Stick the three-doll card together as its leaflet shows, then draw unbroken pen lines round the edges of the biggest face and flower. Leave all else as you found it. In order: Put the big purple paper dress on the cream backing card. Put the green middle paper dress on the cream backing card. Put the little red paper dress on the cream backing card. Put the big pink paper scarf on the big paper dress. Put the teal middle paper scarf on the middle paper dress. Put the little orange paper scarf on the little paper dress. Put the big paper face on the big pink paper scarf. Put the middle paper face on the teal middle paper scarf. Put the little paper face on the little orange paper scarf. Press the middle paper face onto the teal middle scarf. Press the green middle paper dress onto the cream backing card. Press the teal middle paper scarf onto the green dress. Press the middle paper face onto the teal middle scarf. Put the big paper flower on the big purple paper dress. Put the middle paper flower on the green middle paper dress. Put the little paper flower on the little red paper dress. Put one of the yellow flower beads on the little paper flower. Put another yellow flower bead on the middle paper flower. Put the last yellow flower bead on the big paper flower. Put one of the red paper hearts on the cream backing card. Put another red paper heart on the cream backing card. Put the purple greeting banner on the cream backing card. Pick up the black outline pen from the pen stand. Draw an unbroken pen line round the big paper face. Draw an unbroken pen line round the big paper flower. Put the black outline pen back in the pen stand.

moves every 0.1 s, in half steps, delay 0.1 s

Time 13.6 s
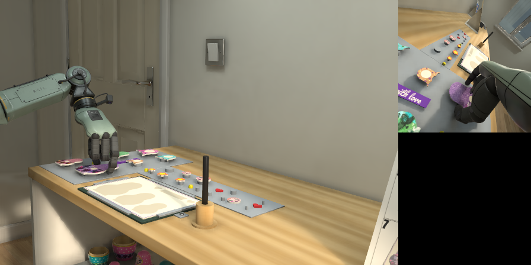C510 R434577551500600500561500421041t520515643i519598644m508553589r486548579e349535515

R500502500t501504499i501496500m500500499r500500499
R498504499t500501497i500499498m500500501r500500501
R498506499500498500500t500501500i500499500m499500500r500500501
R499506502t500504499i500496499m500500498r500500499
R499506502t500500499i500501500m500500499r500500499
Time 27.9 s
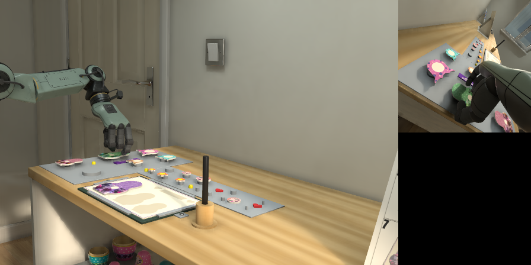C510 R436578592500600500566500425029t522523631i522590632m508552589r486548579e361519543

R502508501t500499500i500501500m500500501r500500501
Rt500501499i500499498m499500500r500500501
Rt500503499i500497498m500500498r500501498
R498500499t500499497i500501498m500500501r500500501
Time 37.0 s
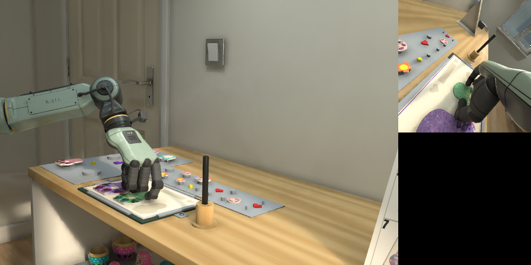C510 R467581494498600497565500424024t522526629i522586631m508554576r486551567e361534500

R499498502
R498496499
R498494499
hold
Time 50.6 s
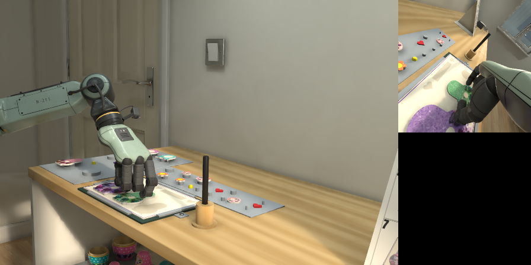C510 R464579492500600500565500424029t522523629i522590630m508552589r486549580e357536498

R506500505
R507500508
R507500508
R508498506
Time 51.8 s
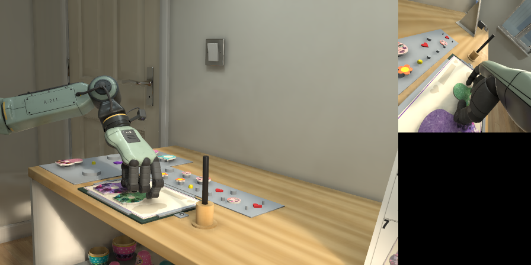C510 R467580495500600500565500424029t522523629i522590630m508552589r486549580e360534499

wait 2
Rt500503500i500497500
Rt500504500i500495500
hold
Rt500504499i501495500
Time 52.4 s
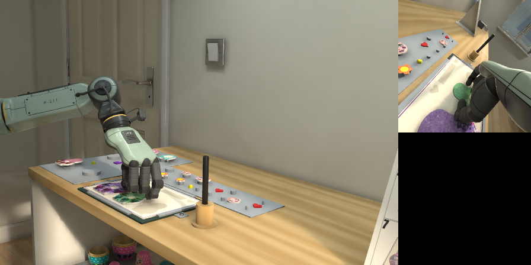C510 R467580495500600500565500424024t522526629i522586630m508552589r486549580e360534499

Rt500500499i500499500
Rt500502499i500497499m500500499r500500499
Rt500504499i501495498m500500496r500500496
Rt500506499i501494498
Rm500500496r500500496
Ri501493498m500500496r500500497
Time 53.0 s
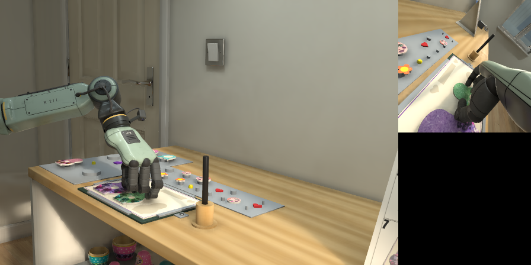C510 R467580495500600500565500424024t522526629i522585631m508552585r486549575e360534499

Rt500506498m500500496r500500497
Rm500500496r500501497
hold
Rm500500496r500501497
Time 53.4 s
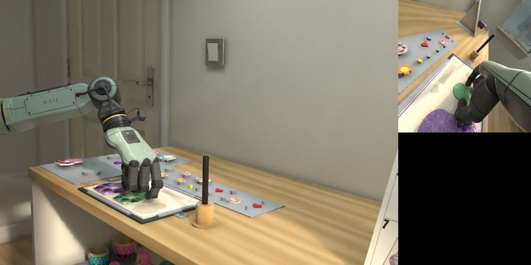C510 R467580495500600500565500424024t522526629i522585631m508553580r486549572e360534499

R499498502
Rm500501497r500501497
R500498500
hold
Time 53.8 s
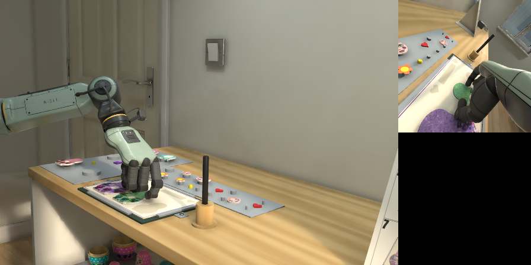C510 R467580495500600500565500424024t522526629i522585631m508554576r486551568e360534499

Rm500501499r500501499
hold
hold
R500500500
R500502500
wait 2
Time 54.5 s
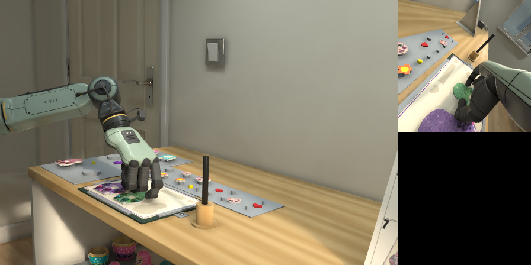C510 R467580495500600500565500424025t522526629i522586631m508554576r486552567e360534499

Rt501505499i501494498
Rt500502500i500498500
Rt500499500i500501500
hold
Rt500498500i500502500
Ri500502500m500499505r500498504
Rm500499507r500497507
R500498500m500500507r500497508
R500496500m500500507r500499507
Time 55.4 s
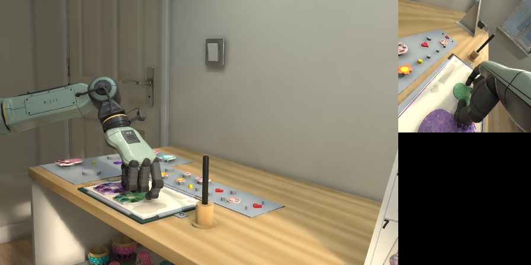C510 R467580495500600500565500424027t522524629i522588631m508553582r486548574e360534499

R500494500i500500499m500499506r500500505
R500492500m500499505
R500490500
R500486500r500500501
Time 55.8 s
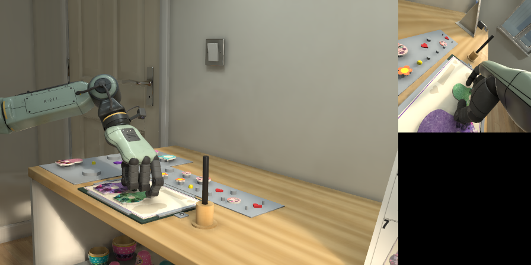C510 R467579495500600500565500424027t522524629i522588630m508552589r486548579e360534499

R500484500
R499484502
R489486513
R476488526
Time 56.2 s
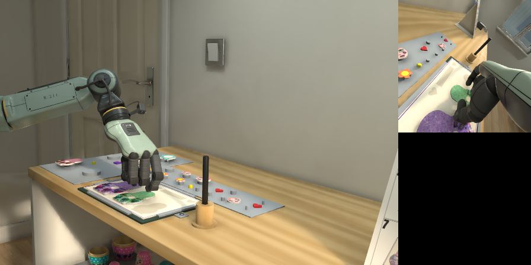C510 R466575496500600500565500424027t522524629i522588630m508552589r486548580e360534500

R464494543
R456498554
R453500561
R449500564
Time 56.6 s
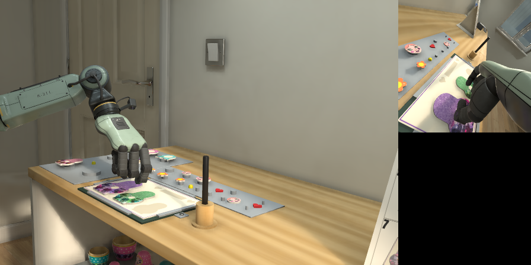C510 R457574507500600499565499424027t522524629i522588630m508552589r486548580e354536502

R445500567
R445500567
R445500567
R445500567501498503500
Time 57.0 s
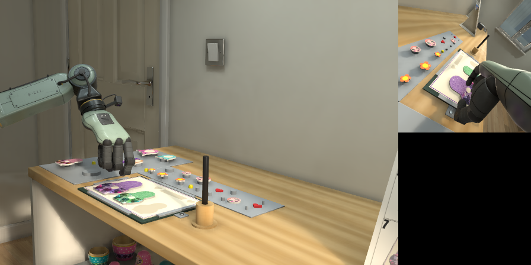C510 R445574522501600499565499424027t522524629i522588630m508552589r486548580e347538504

R446500565
R446502565
R447504568
R448502570
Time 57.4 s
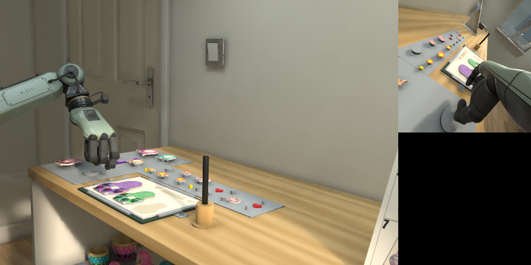C510 R433574536500600499565499424027t522524629i522588630m508552589r486548580e343539507

R448498570
R447498568
R445500567
R445504567
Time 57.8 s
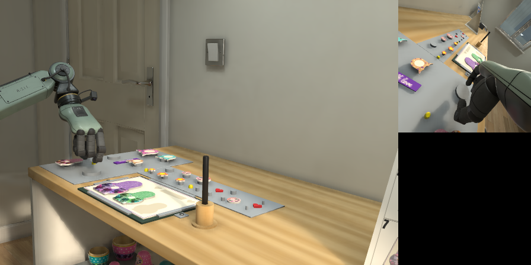C510 R421574552500600499565499424027t522524629i522588630m508552589r486548580e341538511

R450506562
R453508555
R461508543
R470508534
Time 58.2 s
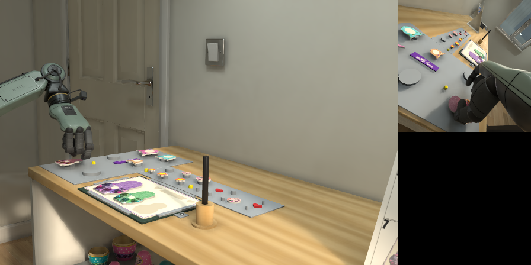C510 R411576564500600499565499424027t522524629i522588630m508552589r486548580e339538515

R480506524
R487504514
hold
hold
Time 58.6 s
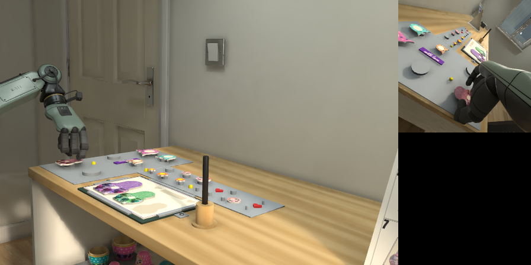C510 R407577567500600499565500424027t522524629i522588630m508552589r486548580e339537517

hold
R500502500
hold
R500504500
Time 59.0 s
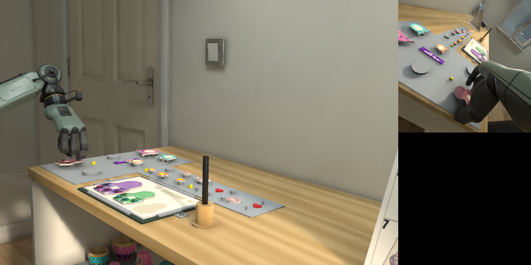C510 R407577567499600500565500424027t522524629i522588630m508552589r486548580e339537517

R499508497
R499510497
R500508500501498498500
R500506500
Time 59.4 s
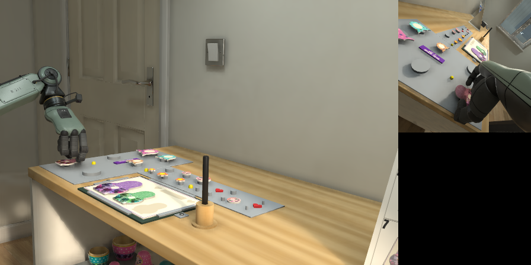C510 R407579567500600500566500425027t522524629i522588630m508552589r486548580e338538516

R500504500500500500500
hold
hold
R500500500
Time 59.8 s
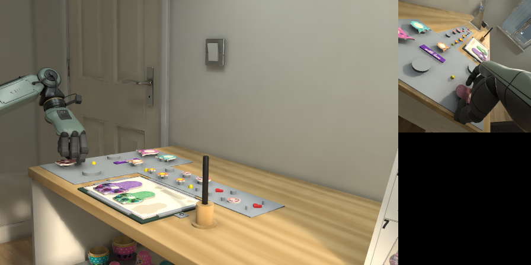C510 R407579567500600500566500425027t522524629i522588630m508552589r486548580e338538516

hold
Rt500502499i500499500
Rt500506499i500495500
hold
Rt500504500i500495500
Ri501495500
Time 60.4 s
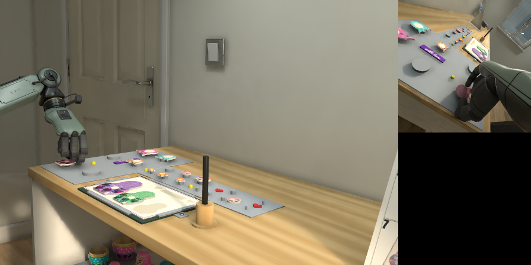C510 R407579567500600500566500425019t522530628i523583630m508552589r486548580e338538516

Rt500501500
Rt500497500i500500501
Rt500500499i500499499m500500499r500500499
Rt500503499i500496498m500500496r500500496
Rt500506499i501493498
Rm500500496r500500496
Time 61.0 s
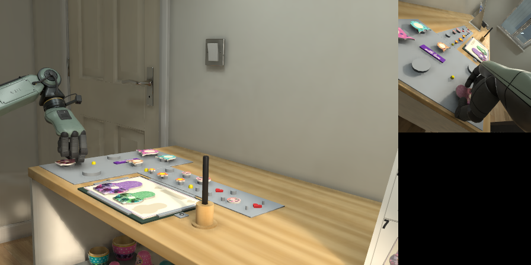C510 R407579567500600500566500425017t522530628i523581630m508553586r486548577e338538516

Rt500505499m500500496r500500497
Rm500500496r500500497
Ri501493497m500500496r500501497
Rt500505498m500500496r500501497
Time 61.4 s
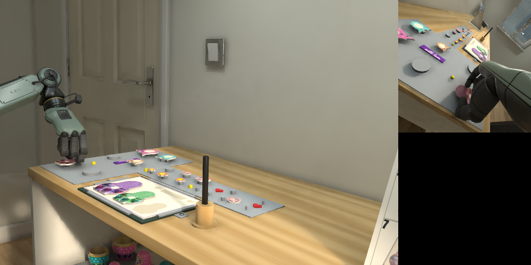C510 R407579567500600500566500425017t522530629i523581631m508553581r486548573e338538516

hold
Rm500501497r500501497
hold
R500498500
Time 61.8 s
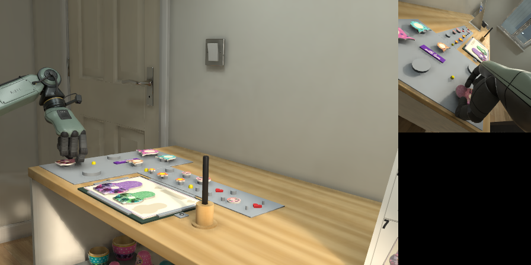C510 R407579567500600500566500425017t522530629i523581631m508553577r486550569e338538516

R500494500m500501499r500502498
R500488500
R501486498
R505488494
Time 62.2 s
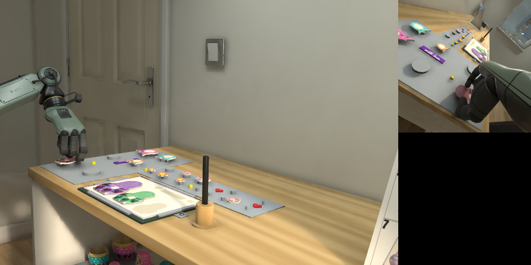C510 R407577567500600500566500425018t522530629i523581631m508554576r486552567e339538516

R510490489
R518492482
R526494475
R533494465
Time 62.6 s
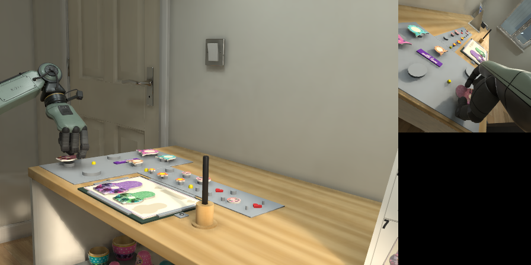C510 R410575564500600500566500425018t522530629i523581631m508555576r486552567e339538515

R537492456
R545492448
R549492444
R550496438
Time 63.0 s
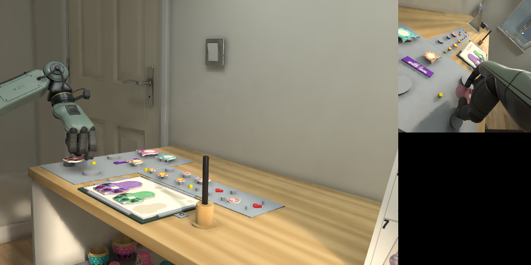C510 R419574553499600500566501425018t522530629i523581631m508555576r486552567e341538511

R549500435
R549500435
R549500435
R552500434
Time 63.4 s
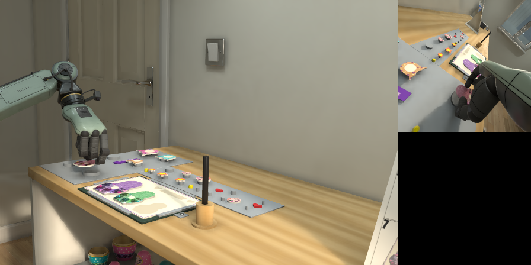C510 R431573539499600500566501425018t522530629i523581631m508555576r486552567e343539507

R552500434
R551498436
R549498435
R548500437499502497500
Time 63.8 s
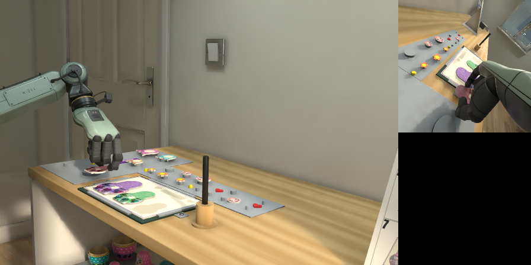C510 R442573524499600500566501425018t522530629i523581631m508555576r486552567e347538504

R548500437
R550500433
R551500431
R549498435
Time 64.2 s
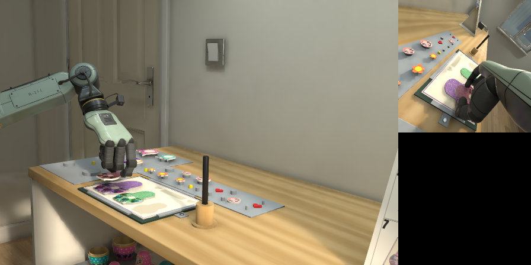C510 R453574509500600500565501424018t522530629i523581631m508555576r486552567e352537501

R550496438
R550500438
R551504436
R548502437498502499500
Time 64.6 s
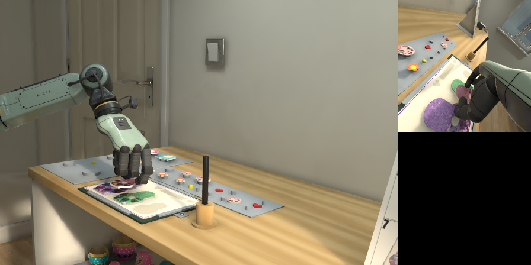C510 R464574495500600500565501424018t522530629i523581631m508555576r486552567e360535499

R546498442
R540500448
R534504457
R526514470
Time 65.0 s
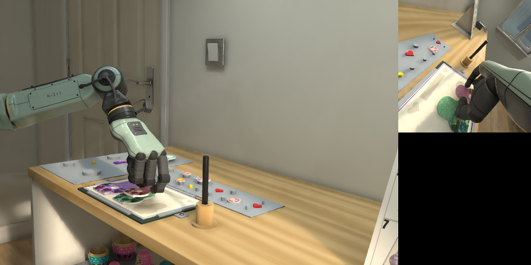C510 R474574483499600500565500424018t522530629i523581631m508555576r486552567e367531495

R515522483
R507518490
R505510494
R502506496
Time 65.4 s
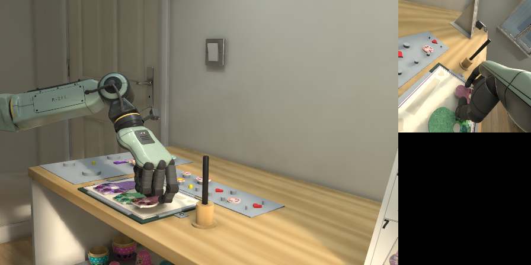C510 R477578479500600500565500424018t522530629i523581631m508555576r486552567e369531494

R500502500
hold
hold
hold
R499502502
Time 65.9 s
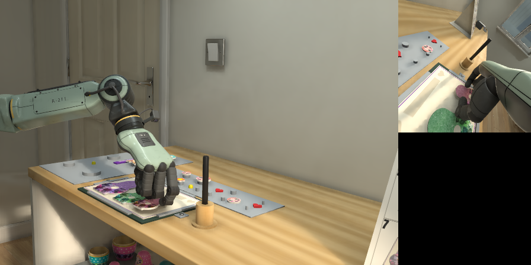C510 R477578478500600500565500424018t522530629i523581631m508555576r486552567e369531494

R499504502
R499504502502500501500
R499504502
R499504502
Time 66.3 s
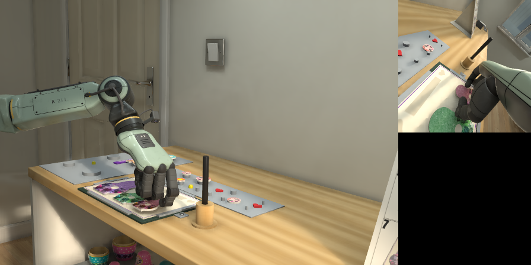C510 R477579479500600500565500424018t522530629i523581631m508555576r486552567e369531494

R499506502
hold
R500504500
hold
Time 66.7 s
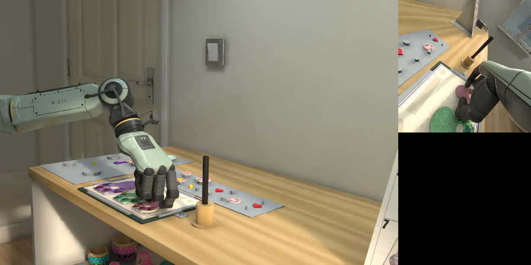C510 R477580479500600500565501424018t522530629i523581631m508555576r486552567e369531494

hold
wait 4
R498498499
hold
R500498500
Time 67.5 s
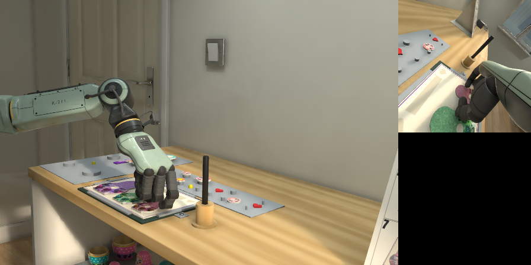C510 R477580479500600501565501424018t523530629i523581631m508555576r486552567e368531494

R500498500
hold
R500500500
hold
hold
R500500500
hold
hold
R500500500
R498502499
hold
R500502500
hold
R499504502
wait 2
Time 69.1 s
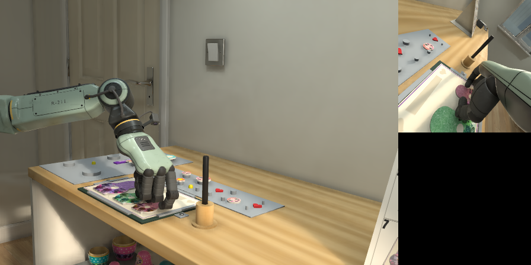C510 R477580479500600500565501424018t523530629i523581631m508555576r486552567e369531494

hold
hold
R500502500
hold
R500500500
hold
R500498500
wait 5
R499500502
hold
R500502500
hold
hold
Rt500504498i501495499
Rt500501499i500498499
Rt500499500i500501500
hold
Rt500498500i500501500
Ri500502500
Rt500496500i499505500m500499504r500498504
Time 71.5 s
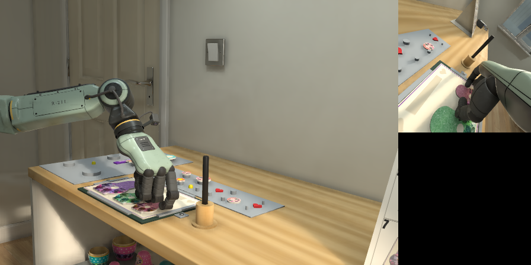C510 R477581479500600500565501424020t522529629i523582631m508555576r486552567e369531494

Rt499493501i499508500m500498508r500497507
Rt498492505i498509503m500498509r500497508
Rt499495503m500499508r500499507
Rt498498502i499505504m500500505r500500505
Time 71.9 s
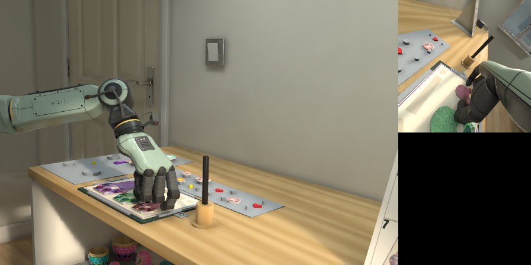C510 R477580479500600500565500424030t521522632i522590632m508552585r486549575e369531494

R498504499t498499501m500500503
R498504499t500499500i499504502r500500502
R498504499502500501500t499500500m500500501
R499502497t501500500
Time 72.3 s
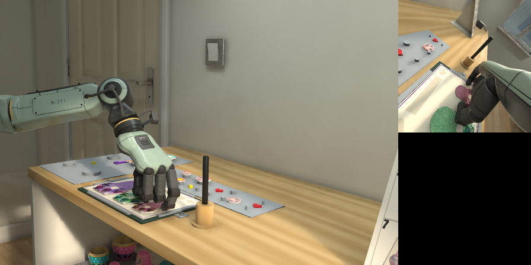C510 R477580479500600500565500424032t520520633i521591634m508552589r486549579e368531494

R499500497
R500496500i499503501
R500492500
R501486498
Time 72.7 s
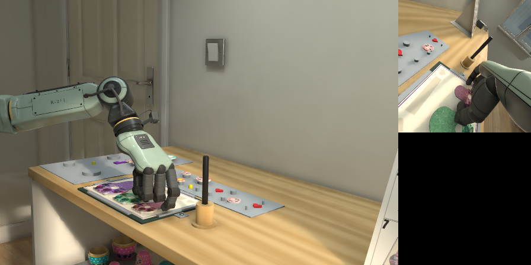C510 R477579479500600501565501424033t521521633i521595635m508552589r486549579e368531494

R501484498i500498499
R499484502
R497478512i500498499
R495472524
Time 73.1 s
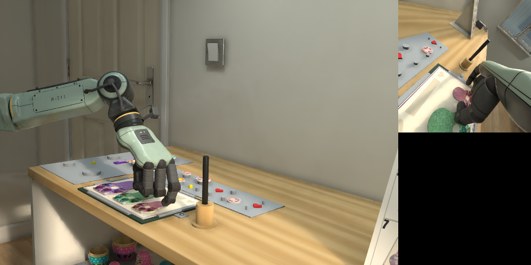C510 R477576479500600501565501424033t521520633i521593634m508552589r486549579e369531495

R493474546500502500500i500499500
R491478565500504500500
R489480579499506502500
R488478585499506502500
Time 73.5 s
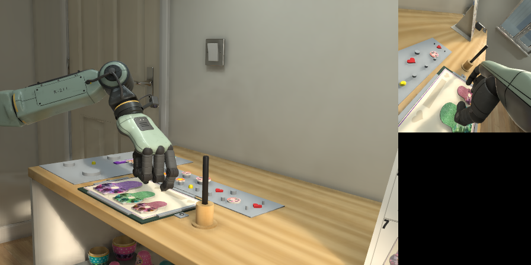C510 R475570491500600501563501422032t521520633i521592634m508552589r486549579e369530500

R486478589500504500500
R484478588500504500500
R484476588499506502500
R485476591501506503500
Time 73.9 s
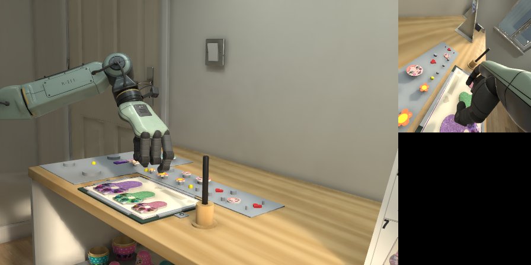C510 R472565510501600500560500420032t521520633i521592634m508552589r486549579e370529508

R487478591502506501500
R488478590502504501500
R486478589499504502500
R485476591499506502500
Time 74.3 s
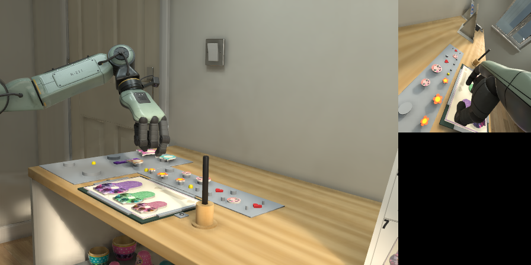C510 R469560530500600500556500417032t521520633i521592634m508552589r486549579e373525518

R486478593502506501500
R487478591502504501500
R488474590500504500500
R488472590500506500500
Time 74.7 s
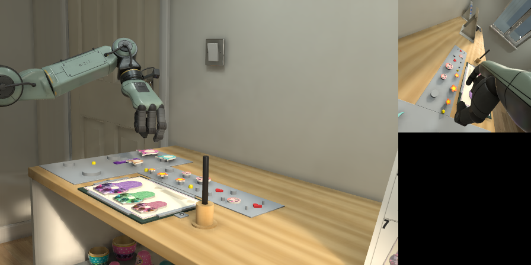C510 R466555551500600500553500415032t521520633i521592634m508552589r486549579e377518529

R484476592501506503500
R482478591501504503500
R485478591500504500500
R488478590500506500500
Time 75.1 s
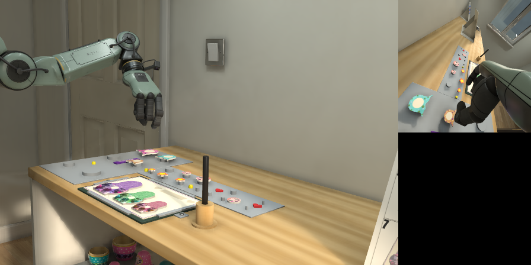C510 R462550571500600499549500413032t521520633i521592634m508552589r486549579e380508542

R486476589502506501500
R485476586502504501500
R487478578500504500500
R489482568
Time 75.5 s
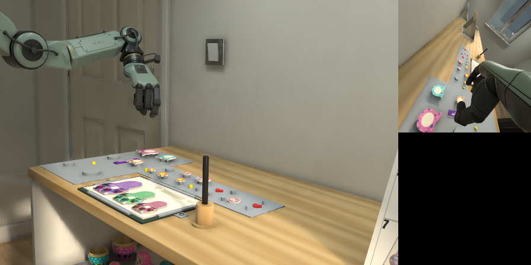C510 R459545590500600499545499411032t521520633i521592634m508552589r486549579e383493556

R491486556502502501500
R493490543502504501500
R497492530
R498494519
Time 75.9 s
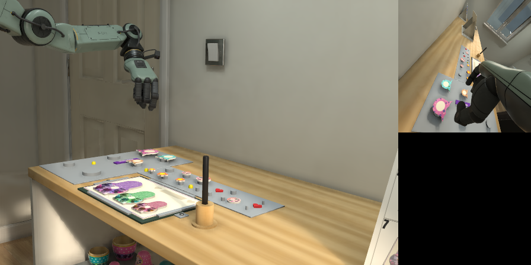C510 R457542602499600499543499410032t521520633i521592634m508552589r486549579e385479564

hold
R498498504
hold
hold
